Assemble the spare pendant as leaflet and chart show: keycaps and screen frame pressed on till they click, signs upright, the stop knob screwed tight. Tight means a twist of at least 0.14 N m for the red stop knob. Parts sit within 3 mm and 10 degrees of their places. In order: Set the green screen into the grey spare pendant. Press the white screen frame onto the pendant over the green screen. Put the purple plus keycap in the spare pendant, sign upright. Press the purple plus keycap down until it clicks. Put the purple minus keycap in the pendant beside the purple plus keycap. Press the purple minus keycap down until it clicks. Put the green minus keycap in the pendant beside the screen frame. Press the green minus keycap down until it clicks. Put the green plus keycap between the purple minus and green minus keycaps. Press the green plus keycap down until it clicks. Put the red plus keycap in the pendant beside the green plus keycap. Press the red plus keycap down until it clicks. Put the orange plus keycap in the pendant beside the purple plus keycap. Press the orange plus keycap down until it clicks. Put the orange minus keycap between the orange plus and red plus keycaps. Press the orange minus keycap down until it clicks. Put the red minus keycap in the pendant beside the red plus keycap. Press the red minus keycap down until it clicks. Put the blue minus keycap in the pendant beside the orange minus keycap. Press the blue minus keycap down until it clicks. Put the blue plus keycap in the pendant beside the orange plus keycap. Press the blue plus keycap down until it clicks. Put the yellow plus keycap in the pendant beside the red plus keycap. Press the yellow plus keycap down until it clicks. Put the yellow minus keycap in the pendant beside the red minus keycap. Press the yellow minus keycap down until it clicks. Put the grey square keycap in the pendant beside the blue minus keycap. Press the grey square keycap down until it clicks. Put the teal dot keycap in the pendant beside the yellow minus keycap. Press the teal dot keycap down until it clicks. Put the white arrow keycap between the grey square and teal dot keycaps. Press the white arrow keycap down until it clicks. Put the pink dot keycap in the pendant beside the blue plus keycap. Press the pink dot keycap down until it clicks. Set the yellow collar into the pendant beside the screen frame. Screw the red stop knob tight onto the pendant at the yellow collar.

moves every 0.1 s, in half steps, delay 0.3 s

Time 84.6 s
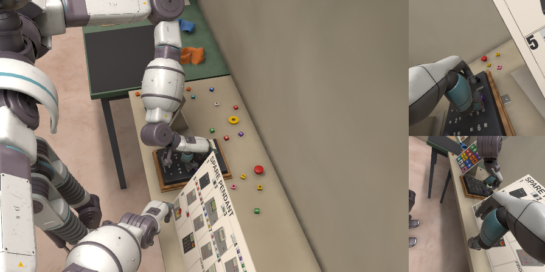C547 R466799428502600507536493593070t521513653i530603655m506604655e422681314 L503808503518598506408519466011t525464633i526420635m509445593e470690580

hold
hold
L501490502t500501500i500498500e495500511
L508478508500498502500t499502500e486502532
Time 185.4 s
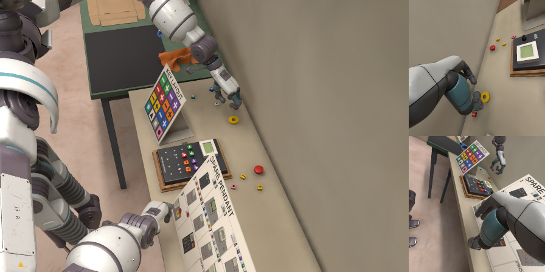C547 R466799428502600507536493593070t521513653i530603655m506604655e423681314 L531797574513599504425507566012t524465634i526419635m508445593e420686636

L518536550498526493500
L522542553498530491500
L520556559497534489500
L518564558495536488500
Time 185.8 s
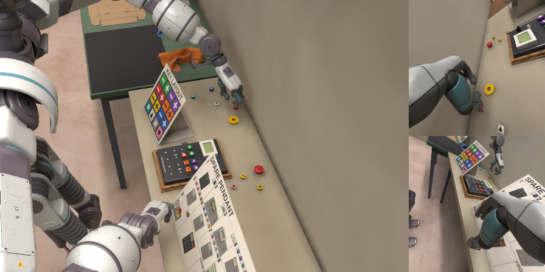C547 R466799428502600507536493593070t521513653i530603655m506604655e422681314 L534802582515599501435510575012t524465634i526419635m508445593e416698635

L514562551494530490500
L512550536496522491500e528546462
L506534518499512496500
L502516507
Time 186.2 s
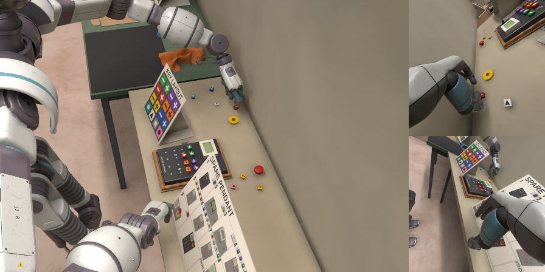C547 R466799428502600507536493593070t521513653i530603655m506604655e422681314 L539814595522597491458517589012t524465634i526419635m508445593e418719627

hold
hold
hold
hold
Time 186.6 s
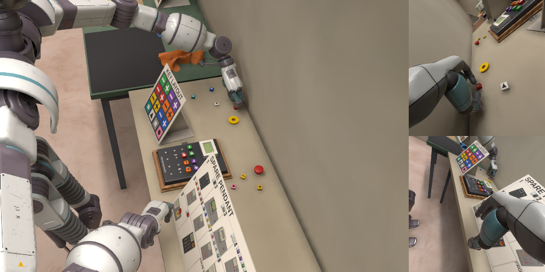C547 R466799428502600507536493593070t521513653i530603655m506604655e422681314 L539819597523597489463519591012t524465634i526419635m508445593e421723624

hold
hold
L500502498
hold
hold
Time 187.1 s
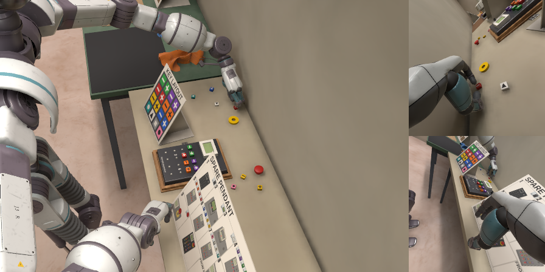C547 R466799428502600507536493593070t521513653i530603655m506604655e422681314 L539819597523597490463519591012t524465634i526419635m508445593e421723624

hold
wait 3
L504504484500504500500
L509506471500506500500
L508508475
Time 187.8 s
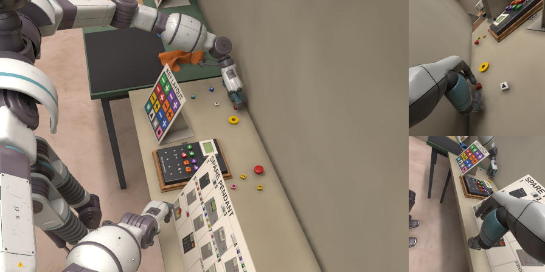C547 R466799428502600507536493593070t521513653i530603655m506604655e422681314 L539819597523597490463519591012t524465634i526419635m508445593e421723624

L504508491500502500500
L500508500
L498508500
L500508502
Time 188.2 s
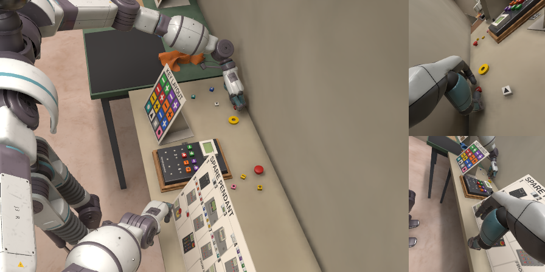C547 R466799428502600507536493593070t521513653i530603655m506604655e422681314 L541820593523597489466519592012t524465634i526419635m508445593e423724621

L500508500
L500506500
hold
hold
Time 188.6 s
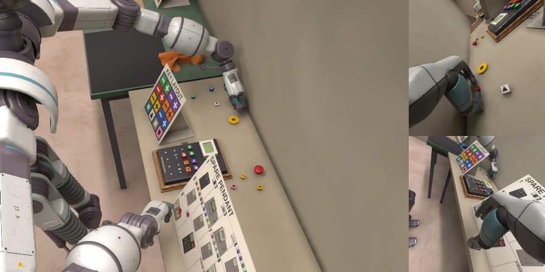C547 R466799428502600507536493593070t521513653i530603655m506604655e422681314 L541822593523597489466519592012t524465633i526419635m508445593e424725620

Lt500498500i500503500
L500502498t500496500i500505500
hold
Li501505500
Li501505500
Lt500498500i501505500
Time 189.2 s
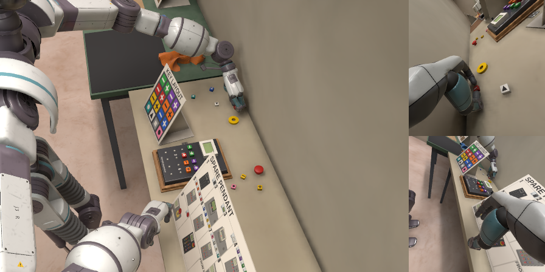C547 R466799428502600507536493593070t521513653i530603655m506604655e422681314 L541822593523597489466519592008t524462633i526422635m508445593e424725620

Lt500502500i499500500
Lt500498499i500502499m500500499
Lt501494497i501506497m500501496
Lt501491496i502508495
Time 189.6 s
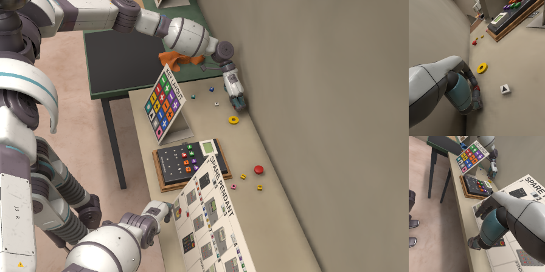C547 R466799428502600507536493593070t521513653i530603655m506604655e422681314 L541822593523597489466519592004t524460633i527427636m508445593e424725620

Li501507496m500500496
Lt501490496i501509496m500500496
Lm500500496
L500496500m500500496
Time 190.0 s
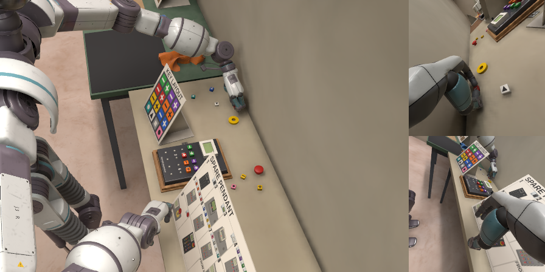C547 R466799428502600507536493593070t521513653i530603655m506604655e422681314 L541822593523597489466519592003t524460633i527428635m508446590e424725620

L500488500m500500496
L500480498
L500472492m500500496
L501450465503502505500e501462519
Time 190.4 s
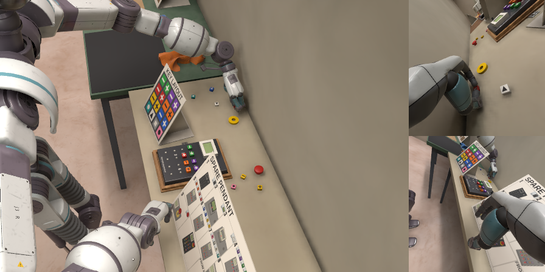C547 R466799428502600507536493593070t521513653i530603655m506604655e422681314 L541822593523597489466519592003t524460633i527428635m508446585e423725621

L500428436504504507500e508442525
L496420410506500510500m500498498e508432525
L483432395507492514500
L473436388505482512500
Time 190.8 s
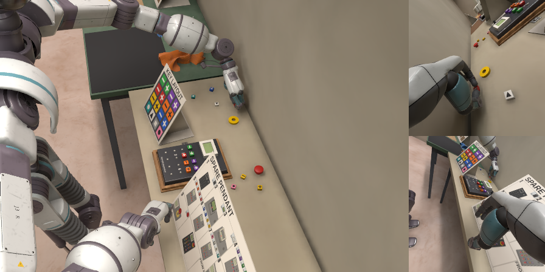C547 R466799429502600507536493593070t521513653i530603655m506604655e422681314 L541814588521597490466517593003t524460633i527428635m508446580e423717625

L466440397504474509500e499424527
L463458417500470506500e501428521
L470470441499472504500e502436515
L470478453497472503500e506440510
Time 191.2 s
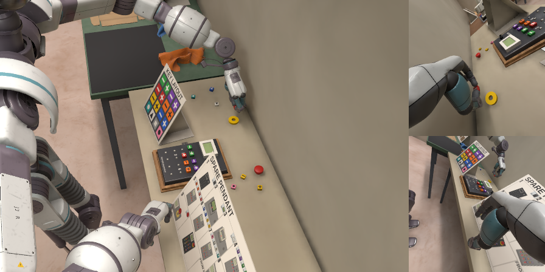C547 R466799428502600507536493593070t521513653i530603655m506604655e422681314 L538801570515599496460510591004t524460633i527428635m508444578e424707628

L472480454498474501500e511438505
L473482458498474501500e508452502
L472486462500476502500e495486505
L469490466500476502500e479524511
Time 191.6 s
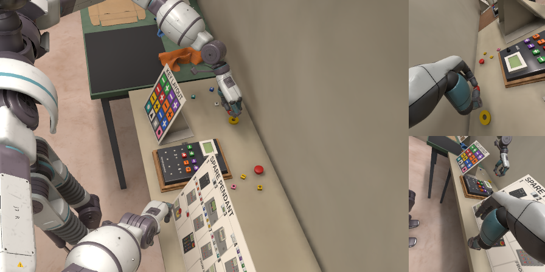C547 R466799428502600507536493593070t521513653i530603655m506604655e423681314 L530794555512599499439508579004t524460633i527428635m508444578e425689632

L471490468498476500500e468546513
L474488471498474500500
L464488462500466498500
L451492450500454498500
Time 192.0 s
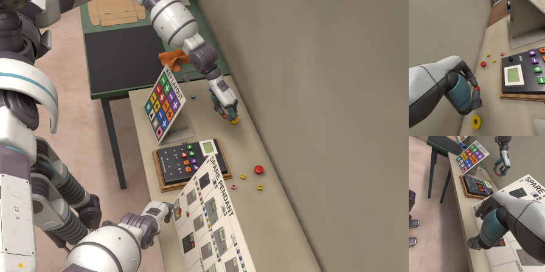C547 R466800428502600507536493593070t521513653i530603655m506604655e423681314 L524791547511599501427508568004t524460633i527428635m508444578e422692634

L440494444501446496500
L432498442501440494500e486588480
L422512443504436493500e501592465
L414530449506434491500e508600451
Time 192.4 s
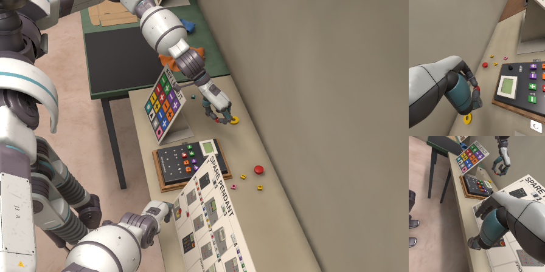C547 R466799428502600507536493593070t521513653i530603655m506604655e422681314 L516789539511599503411509545004t524460633i527428635m508444578e416706634

L410546457509440490500e511604441
L409566467511450490500e507604438
L419578478512462493500e494602441
L439576487511474497500e484584450
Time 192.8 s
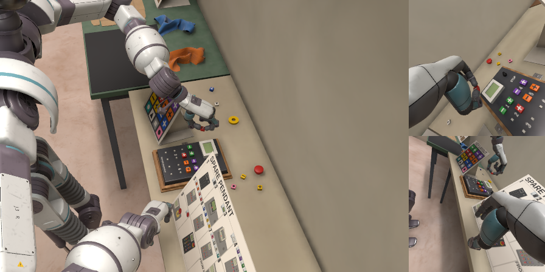C547 R466799428502600507536493593070t521513653i530603655m506604655e422681314 L500792529514599510401513502004t524460633i527428635m508444578e415725626

L460564496511484499500
L480542499
L492524500
hold
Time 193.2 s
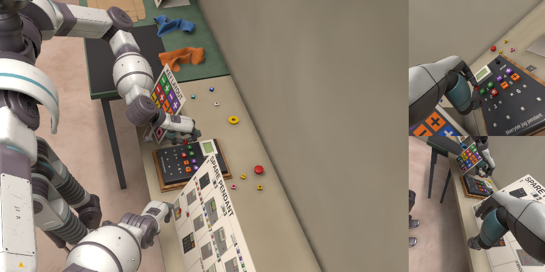C547 R466799428502600507536493593070t521513653i530603655m506604655e422681314 L486806525515597519404519479004t524460633i527428635m508444578e413742617

hold
hold
hold
hold
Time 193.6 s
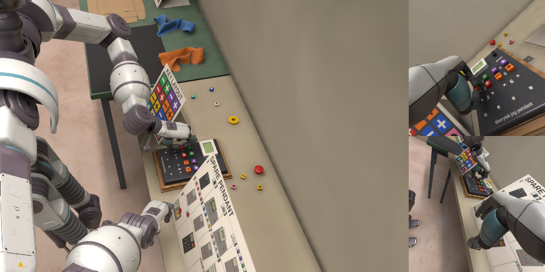C547 R466799428502600507536493593070t521513653i530603655m506604655e422681314 L484810525515597521404519478004t524460633i527428635m508444578e412743616

hold
L496500493500490500500
L491500487500480500500
L494502490500484500500
L502506499
L507508506
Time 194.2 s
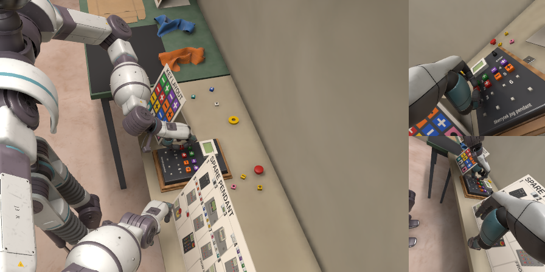C547 R466799428502600507536493593070t521513653i530603655m506604655e422681314 L483810524513597522406519472004t524460633i527428635m508444578e413746613

L504508507t503490496
L503506505
L501504502
L502504500
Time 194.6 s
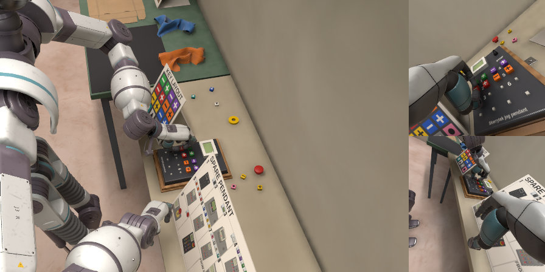C547 R466799428502600507536493593070t521513653i530603655m506604655e422681314 L484811525512597523407519469004t524460633i527428635m508444578e413747612

L501504502
hold
hold
hold
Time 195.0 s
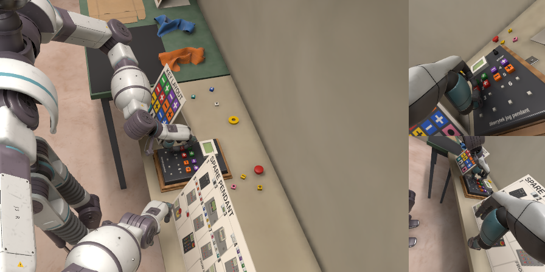C547 R466799428502600507536493593070t521513653i530603655m506604655e422681314 L484812525513597522407519469004t524460633i527428635m508444578e413747612

hold
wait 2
L498500500
L497496497
L500498498
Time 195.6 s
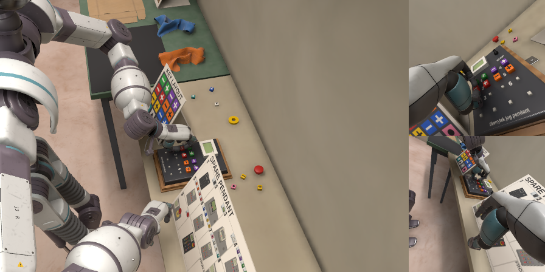C547 R466799428502600507536493593070t521513653i530603655m506604655e422681314 L484812525513597522407519469004t524460633i527428635m508444578e413747612

L504500499e506494500
L504502501
L501502502
L499504504
